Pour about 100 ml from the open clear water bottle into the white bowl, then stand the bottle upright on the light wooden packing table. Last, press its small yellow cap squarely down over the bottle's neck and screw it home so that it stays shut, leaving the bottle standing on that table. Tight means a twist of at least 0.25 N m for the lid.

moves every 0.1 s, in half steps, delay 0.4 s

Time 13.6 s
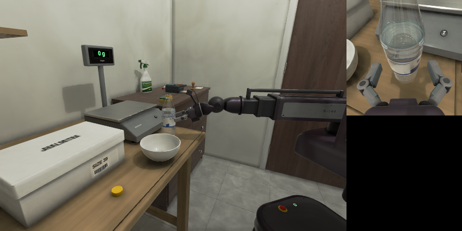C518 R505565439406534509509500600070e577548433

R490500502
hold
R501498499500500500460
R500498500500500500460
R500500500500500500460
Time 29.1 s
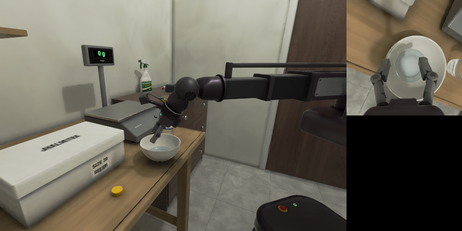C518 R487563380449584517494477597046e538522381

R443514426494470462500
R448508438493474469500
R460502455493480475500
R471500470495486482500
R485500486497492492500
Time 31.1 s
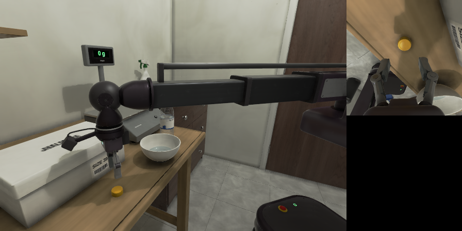C518 R466571346500600500445500584046e489522355

R500550500e503544500
R500538500e501540501
R500520500e501520501
hold
hold
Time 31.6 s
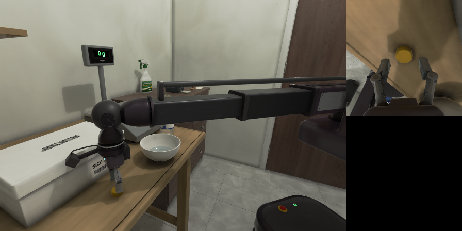C518 R466583346500600500445500584046e489533355

hold
hold
R500500500500500500460
R500500500500500500460
R500500500500500500460
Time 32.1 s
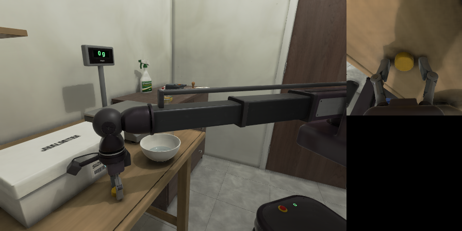C518 R466587346500600500445500584046e489538355

R501500501500500500462
hold
hold
hold
hold
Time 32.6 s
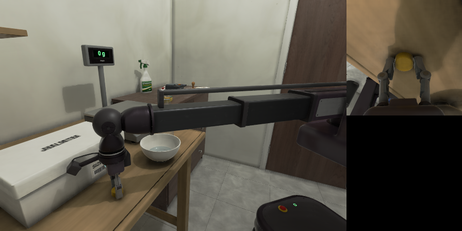C518 R466587346500600500445500584031e489538355

R500498500
R500490500e500492500
R500480500e500482500
R500470500e500472500
R499462501e501464501
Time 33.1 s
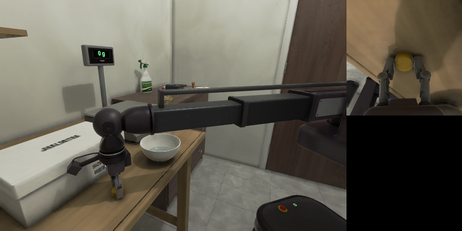C518 R466587346500600500445500584030e489538355

R499454501e501458501
R500448500e501456501
R500442500e503456500
R500442500e501456501
R500442500e501456501
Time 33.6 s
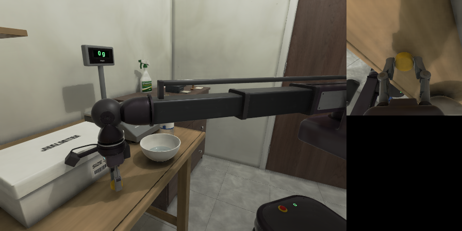C518 R466580346500600500445500584030e489532355

R500442500e501456501
R500444500e501456501
R500444500e501456501
R500444500e501456501
R500440500e501456501
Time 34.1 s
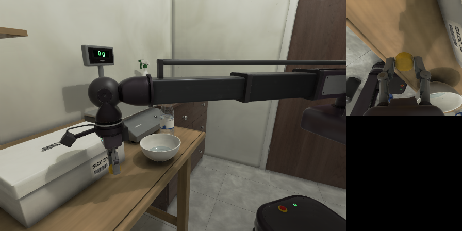C518 R466567346500600500445500584030e489520355

R501442501e501456501
R501442501e501456501
R500442500e501456501
R500442500e500456500
R500444500e501456501
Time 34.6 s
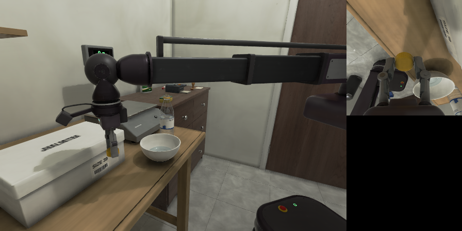C518 R466555346500600500445500584030e489507355

R500444500e501456501
R500442500e501456501
R500442500e501456501
R500442500e501456501
R499444501e501456501
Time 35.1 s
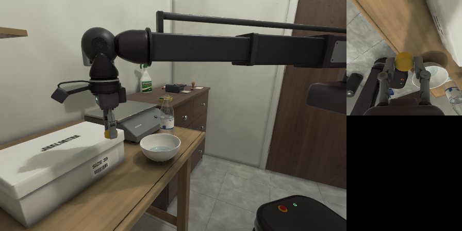C518 R466542346500600500445500584030e489495355

R499450501e501456501
R500458500e501460501
R500472500e503472500
R500488500e501488501
hold
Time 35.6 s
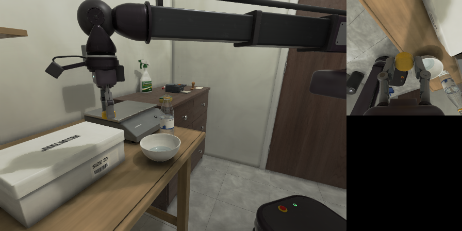C518 R466530346500600500445500584030e489482355

hold
R504500523499486501500
R507500545499472501500
R511500568500458500500
R513500583500446500500
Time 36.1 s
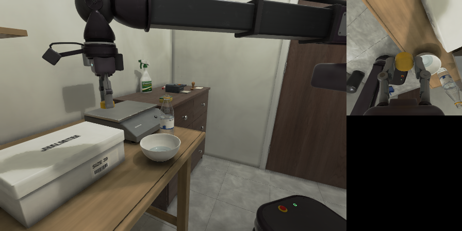C518 R466525346500600500445500584030e489476355

R516500594500438500500
R521500601500432500500
R525500602500430500500
R528500602500430500500
R531500602501428501500
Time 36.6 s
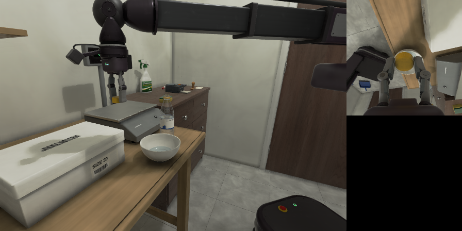C518 R469525362500600499419501559030e492476368

R532500598501428501500
R535500595500428500500
R537500595500428500500
R539500593500428500500
R542500590500430500500
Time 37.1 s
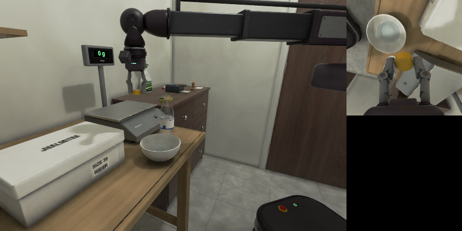C518 R476525389500600499400500496030e500476392

R544500588500430500500
R544500585500430500500
R541500574500436500500
R535500560500446500500
R527500544501460501500
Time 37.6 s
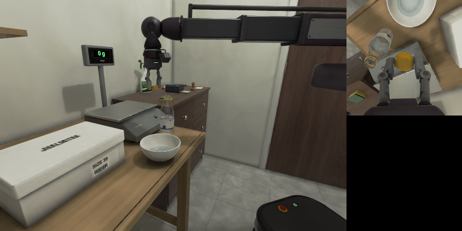C518 R487525415500600499424500435030e510476415

R520500532501472501500
R511500518500486500500
hold
hold
hold
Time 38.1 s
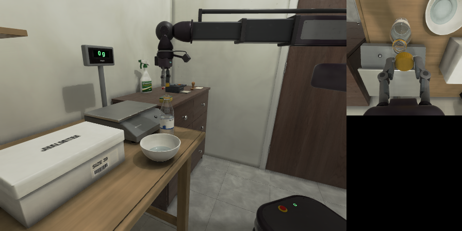C518 R497525431500600500465500406030e521476431

R499500499
hold
R497500500
hold
hold
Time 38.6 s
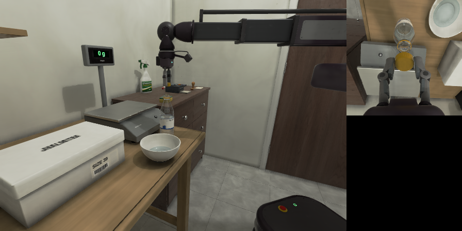C518 R498525433500600500468500405030e522476433

hold
R500504500
R500518500e501518499
R500534500e501534499
R500544500e500542500
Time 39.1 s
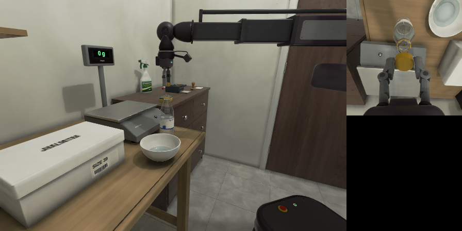C518 R497525433500600500468500405030e522476433

R500546500e500544500
R500536500e500536500
R500518500e500520500
R500504500
hold
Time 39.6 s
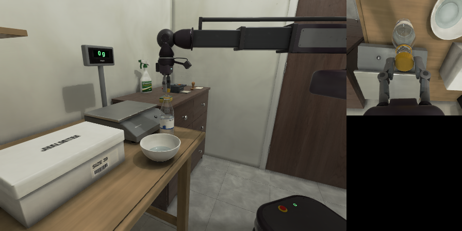C518 R497532433500600500468500405030e522482433

hold
R500504500500524500500
R500504500501550499500
R499504501501572499500
R499504501499586499500
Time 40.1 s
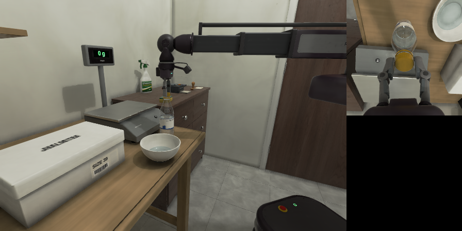C518 R497536433500600500468500405030e522487433

R499502501499592499500
R499502501501594499500
R500502500501596499500
R500502500500596500500
R499502501501594499500
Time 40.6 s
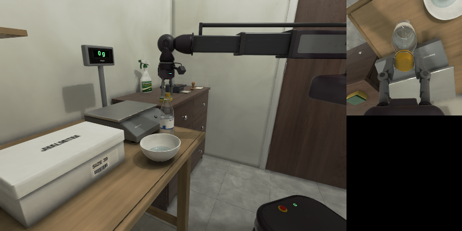C518 R497536433500600499421499438030e522487433

R499502501500594497500
R500502500500594500500
R501502501501594499500
R500502500500574497515
R500500500500536497509
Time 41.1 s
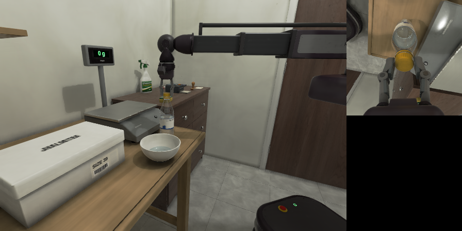C518 R497536433500600500402500521030e522487433

R500500500500510500500
R501498501
hold
hold
hold
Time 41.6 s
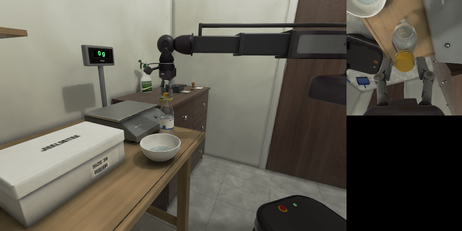C518 R497536433500600500431500572039e522487433

R500498500
R500490500e499490499
R500478500e499478499
R500472500e499474499
R500480500e497482500
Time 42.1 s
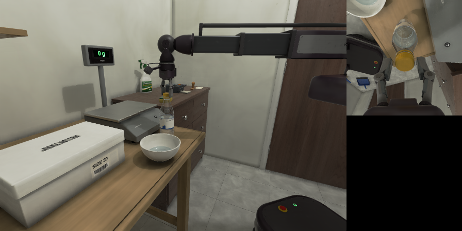C518 R497536433499600500431500572039e522487433

hold
hold
hold
hold
R500500500500500500483
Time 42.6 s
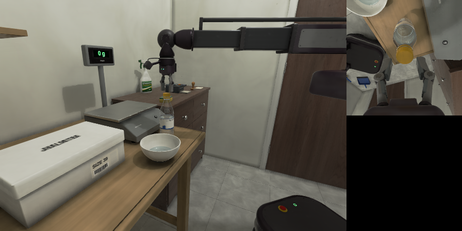C518 R497531433499600500431500572039e522483433

hold
R501500501
hold
hold
hold
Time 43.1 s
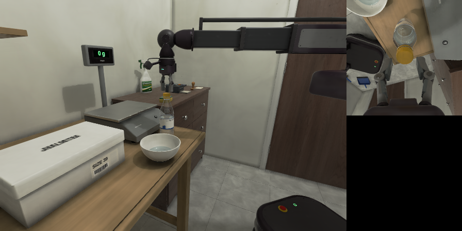C518 R497531433499600500431500572036e522483433

R499502501
R499508501e497508500
R500512500e499512499
hold
R500502500
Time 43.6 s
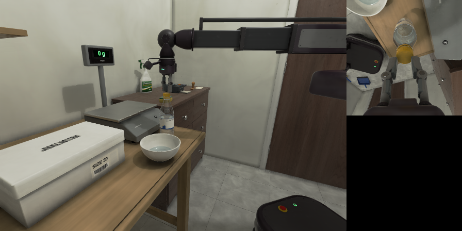C518 R497531433499600500431500572022e523483433

hold
hold
hold
R500504500
R500506500
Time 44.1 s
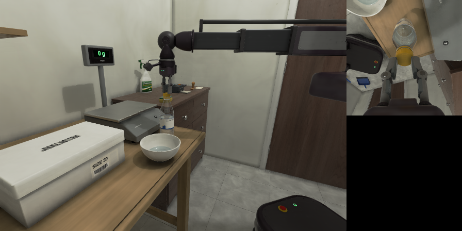C518 R497533433499600500431500572023e522484433

hold
hold
R497504500500500497496
R496504502500504497500
R496504502499522499500
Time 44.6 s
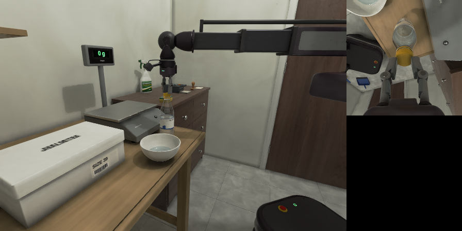C518 R498533433499600500431499572024e522485433

R497504500499542499500
R497504500499568499500
R496504502499588499500
R496504502500596500500
R497504500501598499500
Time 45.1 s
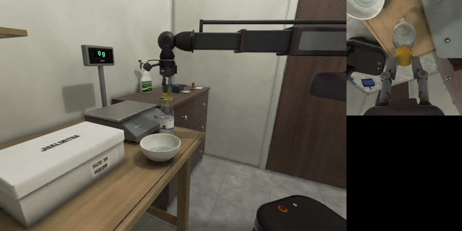C518 R497533433499600500440500580024e522485433

R497504500500598497500
R496504502499598499500
R496504502500598500500
R497504503501598499500
R497504503501598499496
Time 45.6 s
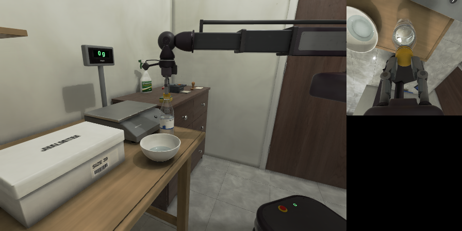C518 R497533433499600500517500599023e522485432

R497502503500598500509
R497502503500598500490
R499504501501598499500
R499502501501580499509
R497504503499542499500
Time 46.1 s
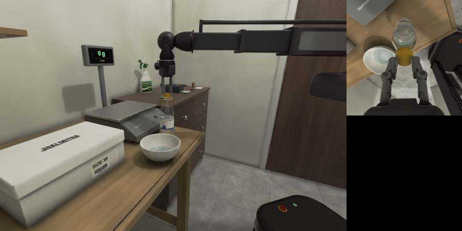C518 R497533433499600500588500547022e522485432

R497504503
hold
R497502500500500500500
hold
hold
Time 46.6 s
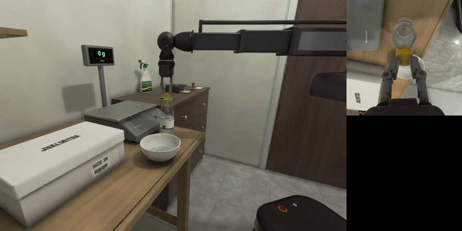C518 R497534433500600500599500486022e522485433

hold
hold
hold
hold
R499504501
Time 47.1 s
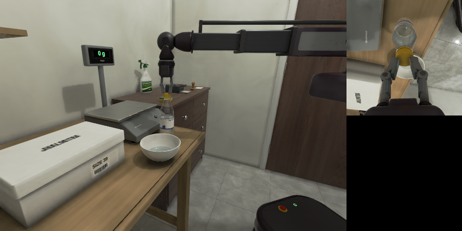C518 R497534433499600500599501486022e522485433

hold
hold
R497504500500500500497
hold
hold
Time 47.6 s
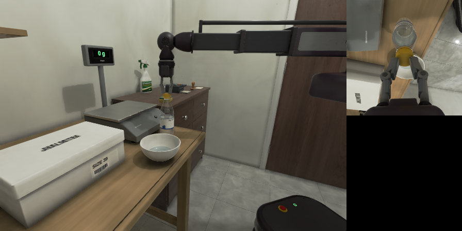C518 R497534433499600500599501486023e522485433

hold
hold
hold
hold
hold
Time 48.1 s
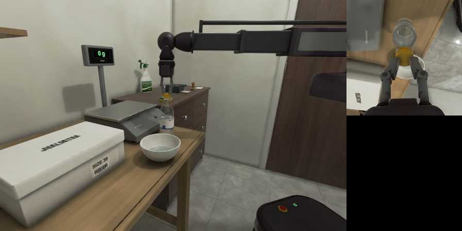C518 R497534433499600500599501486022e522485433

hold
hold
R499506501
hold
hold
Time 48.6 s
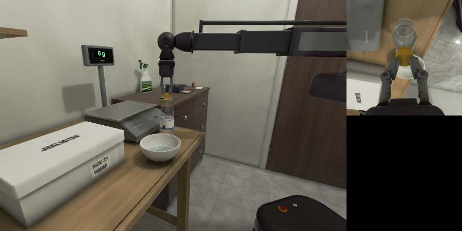C518 R497534433499600500599501486022e522485433

R496506502
R496506502500500497505
hold
hold
hold
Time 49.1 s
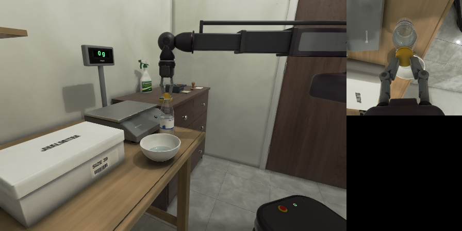C518 R497534433498600500599502486024e522486433

hold
R497506500
R497506500499502499500
R497506500499516499500
R497506500500532497500
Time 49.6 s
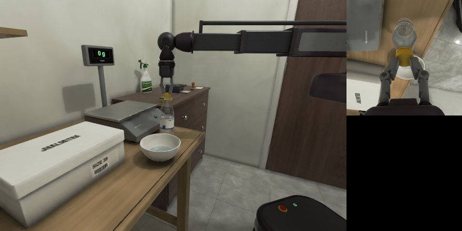C518 R497534433499600500599501486024e522486433

R497506500500552497500
R497506500499566499500
R496506499499556499500
R494506500500538500500
R494506500500530500500
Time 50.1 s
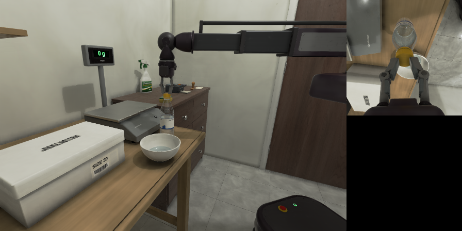C518 R497534433499600500596501471024e522486433

R494506500500528500500
R494506500499528499500
R494506500499526499500
R493506502500518500500
hold
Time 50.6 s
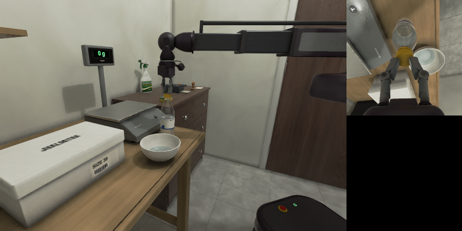C518 R498534433499600500577501436024e522486433

R494504500
hold
hold
hold
R494502500
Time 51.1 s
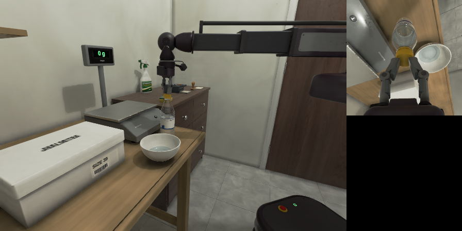C518 R498534433499600500568500426023e522486433

hold
R494502500
R494502500500502500500
hold
hold
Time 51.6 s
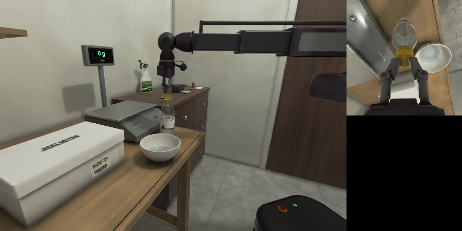C518 R497534433500600500567500426022e522486433

R496504502500500500500
hold
hold
hold
R497504500500500500521
